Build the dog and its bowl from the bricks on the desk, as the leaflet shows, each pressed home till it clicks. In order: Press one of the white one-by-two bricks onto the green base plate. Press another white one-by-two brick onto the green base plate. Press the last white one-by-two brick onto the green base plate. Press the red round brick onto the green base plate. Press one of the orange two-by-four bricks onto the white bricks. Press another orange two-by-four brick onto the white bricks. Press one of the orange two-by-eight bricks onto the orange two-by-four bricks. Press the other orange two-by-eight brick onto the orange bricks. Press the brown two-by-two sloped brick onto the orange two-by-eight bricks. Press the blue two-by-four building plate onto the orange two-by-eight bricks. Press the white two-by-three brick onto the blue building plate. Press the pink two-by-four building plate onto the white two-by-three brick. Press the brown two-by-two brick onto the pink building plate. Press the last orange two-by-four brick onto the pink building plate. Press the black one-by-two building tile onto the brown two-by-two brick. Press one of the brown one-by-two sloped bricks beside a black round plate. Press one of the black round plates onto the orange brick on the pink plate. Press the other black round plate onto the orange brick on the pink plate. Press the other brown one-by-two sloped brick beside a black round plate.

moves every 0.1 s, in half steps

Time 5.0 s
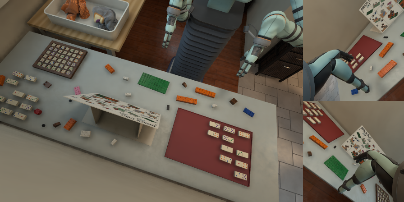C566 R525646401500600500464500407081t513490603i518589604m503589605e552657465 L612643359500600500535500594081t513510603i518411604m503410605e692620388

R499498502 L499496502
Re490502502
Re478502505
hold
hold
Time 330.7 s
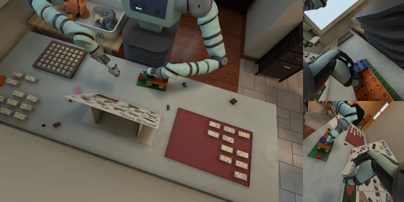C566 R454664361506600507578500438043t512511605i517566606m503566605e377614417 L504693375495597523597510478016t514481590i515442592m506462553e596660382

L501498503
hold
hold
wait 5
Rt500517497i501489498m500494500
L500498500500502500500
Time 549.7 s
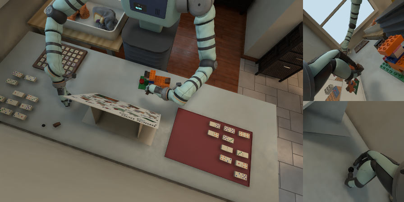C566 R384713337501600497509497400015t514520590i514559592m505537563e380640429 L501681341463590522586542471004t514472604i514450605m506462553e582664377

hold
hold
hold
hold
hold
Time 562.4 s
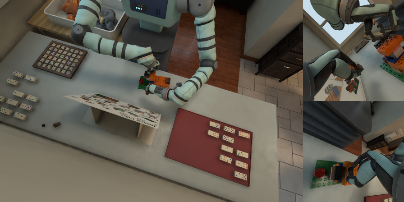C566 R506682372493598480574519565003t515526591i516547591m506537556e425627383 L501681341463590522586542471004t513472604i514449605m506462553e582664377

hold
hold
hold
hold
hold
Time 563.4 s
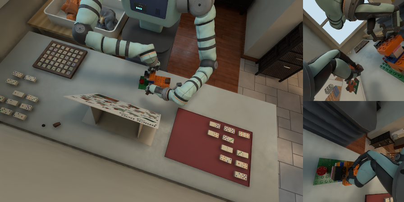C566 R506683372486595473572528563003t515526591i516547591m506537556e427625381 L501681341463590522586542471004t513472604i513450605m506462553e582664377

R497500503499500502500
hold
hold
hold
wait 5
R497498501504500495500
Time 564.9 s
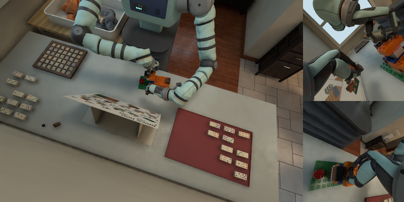C566 R506683372496598482574515565003t515526591i516547591m506537556e424629383 L501681341463590522586542471004t513472604i513450605m506462553e582664377

R499500502
hold
hold
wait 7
R498500504
hold
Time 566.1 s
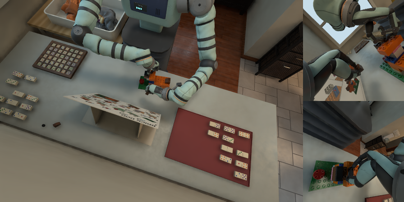C566 R506684372496598482574515565003t515526591i516547591m506537556e424629384 L501681341463590522586542471004t513472604i513450605m506462553e582664377

R499500502
hold
R498500504
hold
hold
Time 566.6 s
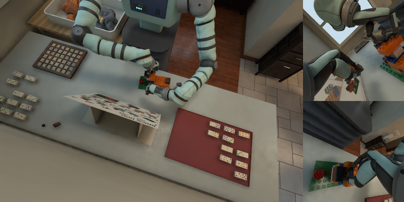C566 R506684372496598482574515565003t515526591i516547590m506537556e424629384 L501681341463590522586542471004t513472604i513450605m506462553e582664377

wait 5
R499498502
hold
hold
Lt503485494
Rt500504498i500498500
Rt500503498i500499500m500500501
R499500502t500501499i499503501m500500503
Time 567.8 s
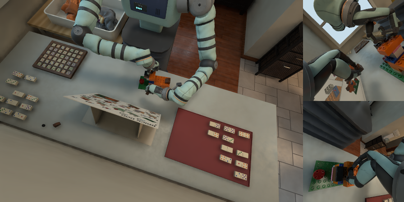C566 R506684372496598482574515565003t515526591i516547591m506537556e424629384 L501681341463590522586542471004t514472604i513450605m506462553e582664377

Rt500499500i499506501m500500505
Rt500498500i499507501m500500505
Ri499507501m500500502
Ri499506501m500500502
hold
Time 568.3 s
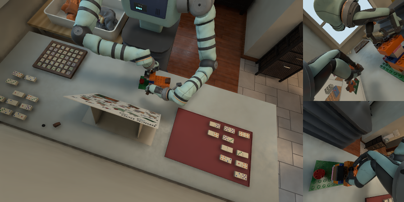C566 R506684372496598482574515565008t515524590i515553590m506537562e424629384 L501681341463590522586542471004t514472604i513450605m506462553e582664377

Ri499505502
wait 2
R499498502i499504502
hold
Ri499504502 Lt500485495
Ri499503502
hold
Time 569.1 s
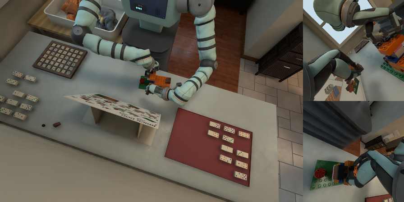C566 R506684372496598482574515565009t515524590i514555591m506537562e424629384 L501681341463590522586542471004t514472604i513450605m506462553e582664377

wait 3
Ri499502502
hold
R501498503
R499494502
R499490502505500498500
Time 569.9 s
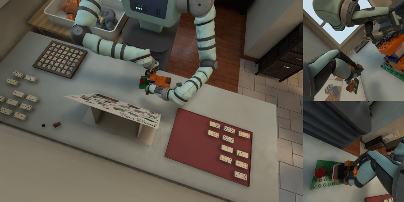C566 R506683372496598482574515565010t515524590i514556593m506537562e424629384 L501681341463590522586542471004t513472604i513450605m506462553e582664377

R499486502513500495500i500501500
R498484504521500492500i501498499
R498486504528502491500i501498498
R499490502523502493500i500498499
hold
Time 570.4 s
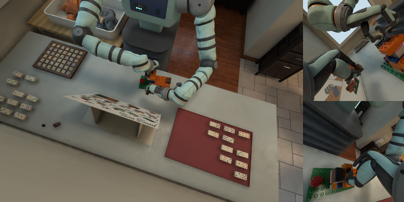C566 R506680373502600502575497566009t515524590i515555592m506537562e424630384 L501681341463590522586542471004t513472604i513450605m506462553e582664377

hold
Ri500499500
Rt500504500i501495500
Ri501495500
Rt500504500i501494500
Ri501494500
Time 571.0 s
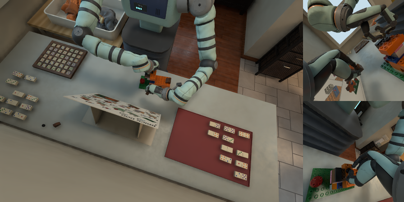C566 R506680373502600502575497566002t515528590i516549592m506537562e424630384 L501681341463590522586542471004t513472604i513450605m506462553e582664377

Ri501495500
Rt500502500i501495499
Rt500503500i500496499
Rt500504500
Rt500504500
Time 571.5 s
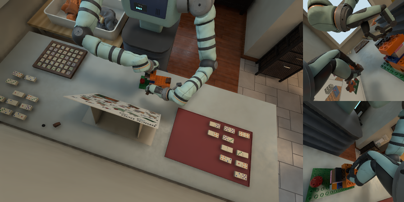C566 R506680373502600502575497566000t515532591i516543591m506537562e424630384 L501681341463590522586542471004t513472604i513450605m506462553e582664377

R498500504t500504500
Rt500505500
R499500502t500501499i500498499
R499500502t500504497i501495497m500500498
Rt501506495i502493495m500500497
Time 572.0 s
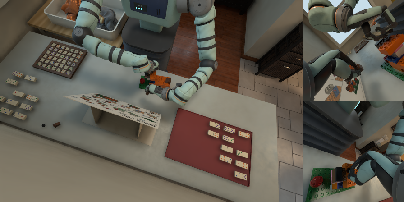C566 R506681373502600502575497566000t515533591i516542591m506537562e424631384 L501681341463590522586542471004t513472604i513450605m506462553e582664377

Rt501508495i502492495
Rm500500497
Rt501507496
Rm500500497
hold
Rm500500497
hold
Rm500500498
Rm500500498
R503498503m500501498
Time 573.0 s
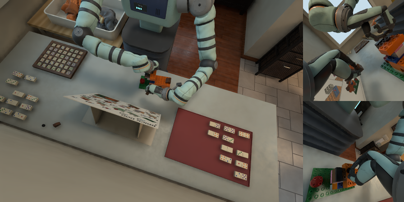C566 R506681373502600502575497566000t515534590i516542591m506537554e424631384 L501681341463590522586542471004t513472604i513450605m506462553e582664377

hold
R500498504
hold
R498500504
hold
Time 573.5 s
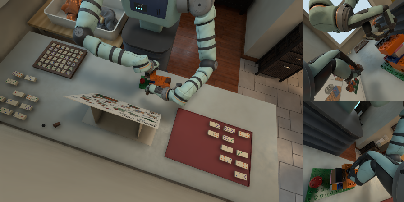C566 R507681373502600502575497566000t515534590i516542591m506538553e425631384 L501681341463590522586542471004t513472604i513450605m506462553e582664377

R499500502
R501500503
R501500503
R499502502
hold
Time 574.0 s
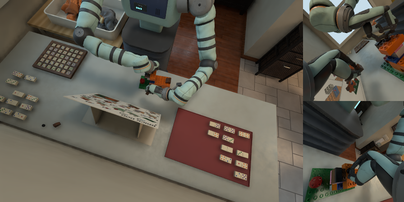C566 R507682373502600502575497566000t515534590i516542591m506538553e425632384 L501681341463590522586542471004t513472604i513450605m506462553e582664377

hold
R499504502
hold
R497502501
R497502501
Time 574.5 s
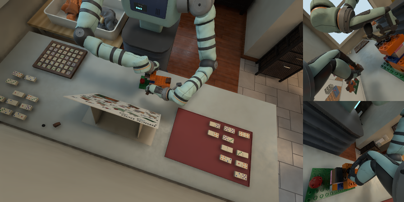C566 R507683373502600502575497566000t515534590i516542591m506538553e425632384 L501681341463590522586542471004t513472604i513450605m506462553e582664377

hold
R497504501
hold
hold
R497490501 Lt500485495
